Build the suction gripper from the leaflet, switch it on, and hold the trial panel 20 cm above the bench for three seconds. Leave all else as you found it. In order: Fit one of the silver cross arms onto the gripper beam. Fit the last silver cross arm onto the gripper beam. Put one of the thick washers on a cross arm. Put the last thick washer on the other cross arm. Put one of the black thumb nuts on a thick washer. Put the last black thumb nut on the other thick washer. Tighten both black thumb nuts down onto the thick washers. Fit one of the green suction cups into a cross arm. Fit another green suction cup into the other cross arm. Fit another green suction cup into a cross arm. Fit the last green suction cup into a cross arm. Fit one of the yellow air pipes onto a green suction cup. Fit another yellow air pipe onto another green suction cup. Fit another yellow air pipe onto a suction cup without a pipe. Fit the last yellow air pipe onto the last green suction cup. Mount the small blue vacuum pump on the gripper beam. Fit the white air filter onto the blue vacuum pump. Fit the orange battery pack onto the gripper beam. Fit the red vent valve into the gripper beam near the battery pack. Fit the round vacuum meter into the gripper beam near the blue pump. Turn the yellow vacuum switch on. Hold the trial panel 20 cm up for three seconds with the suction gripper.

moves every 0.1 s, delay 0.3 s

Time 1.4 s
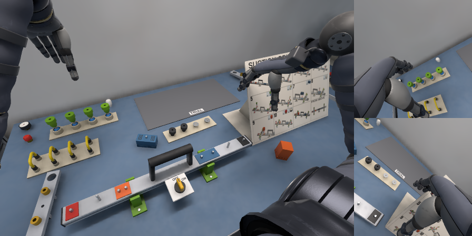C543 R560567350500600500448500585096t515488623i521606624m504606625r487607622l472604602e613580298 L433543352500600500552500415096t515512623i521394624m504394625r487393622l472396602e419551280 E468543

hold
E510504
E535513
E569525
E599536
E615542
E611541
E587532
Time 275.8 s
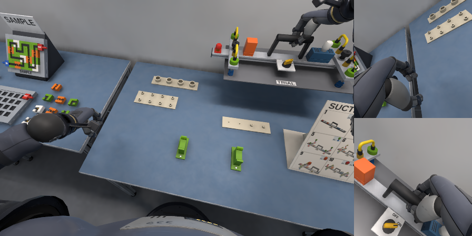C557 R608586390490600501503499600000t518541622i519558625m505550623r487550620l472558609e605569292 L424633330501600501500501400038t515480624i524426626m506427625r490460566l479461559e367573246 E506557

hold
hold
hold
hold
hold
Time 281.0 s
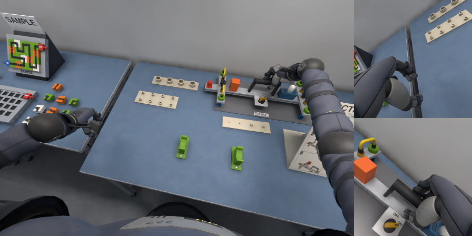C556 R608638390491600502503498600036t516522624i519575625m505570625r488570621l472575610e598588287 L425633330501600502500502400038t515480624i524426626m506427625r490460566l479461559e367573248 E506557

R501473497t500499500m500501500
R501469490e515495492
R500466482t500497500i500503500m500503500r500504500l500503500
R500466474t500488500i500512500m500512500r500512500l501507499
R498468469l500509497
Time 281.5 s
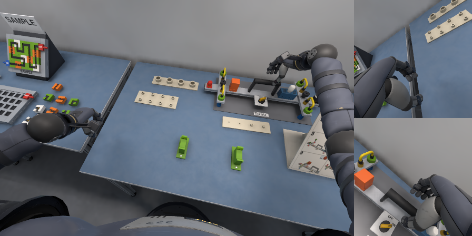C556 R608625390491600502503498600056t515512624i521582625m504582625r487582622l472585610e602586287 L425633330501600502500502400038t515480624i524426626m506427625r490460566l479461559e367573247 E506557

R497472466
R497476466l499505498
R498481472r500501500
R498487480
R498494490
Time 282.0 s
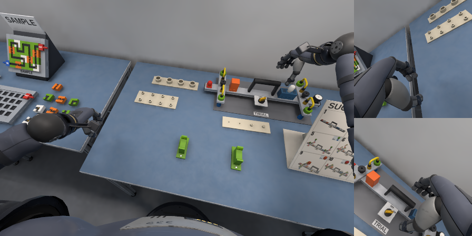C556 R607608375491600503503497600079t515500624i521594626m504594625r487594622l473592608e612587276 L425633330501600502500502400038t515480624i524426626m506427625r490460566l479461559e367573248 E506557

hold
R500500500
hold
hold
hold
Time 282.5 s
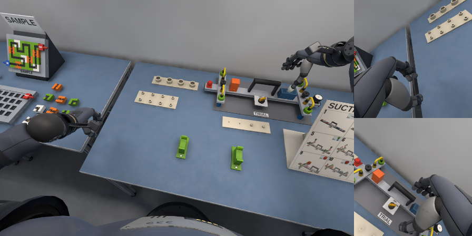C556 R607603368491600502503498600079t515499624i521594626m504594625r487595622l473594608e617587269 L425633330501600502500502400038t515480624i524426626m506427625r490460566l479461559e367573248 E506557

R500500500
R501502501
R502504502
hold
R501502501
hold
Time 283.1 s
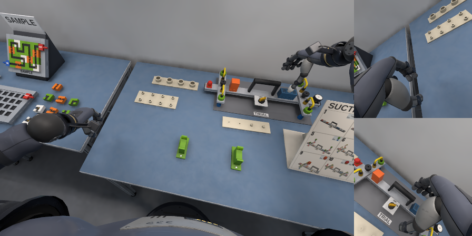C556 R607604368491600502503498600079t515499624i521594626m504594625r487595622l473594608e617587269 L425633330501600502500502400038t515480624i524426626m506427625r490460566l479461559e367573248 E506557

hold
hold
hold
hold
hold
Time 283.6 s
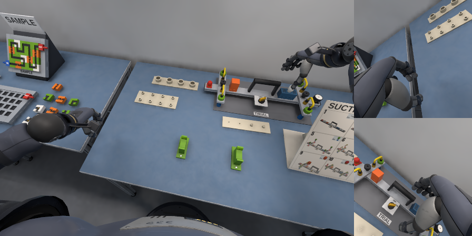C556 R607605368491600502503498600079t515499624i521594626m504594625r487595622l473594608e616587269 L425633330501600502500502400038t515480624i524426626m506427625r490460566l479461559e367573248 E506557

hold
hold
hold
hold
hold
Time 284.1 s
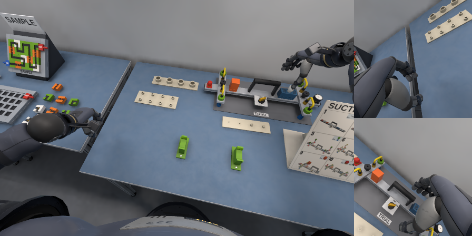C556 R607605368491600502503498600079t515499624i521594626m504594625r487595622l473594608e616587269 L425633330501600502500502400038t515480624i524426626m506427625r490460566l479461559e367573248 E506557

hold
hold
hold
hold
hold
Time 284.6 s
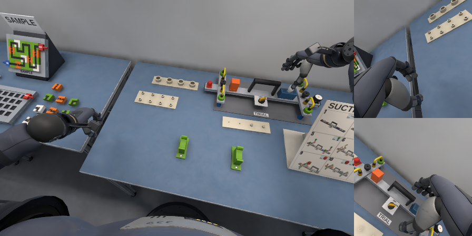C556 R607605368491600502503498600079t515499624i521594626m504594625r487595622l473594608e616587269 L425633330501600502500502400038t515480624i524426626m506427625r490460566l479461559e367573248 E506557

hold
hold
hold
hold
hold
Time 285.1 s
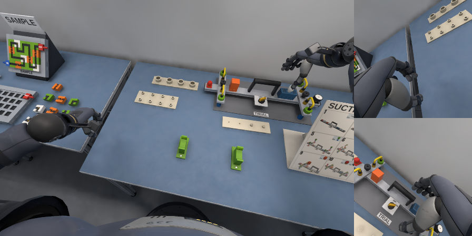C556 R607605368491600502503498600079t515499624i521594626m504594625r487595622l473594608e616587269 L425633330501600502500502400038t515480624i524426626m506427625r490460566l479461559e367573248 E506557

done
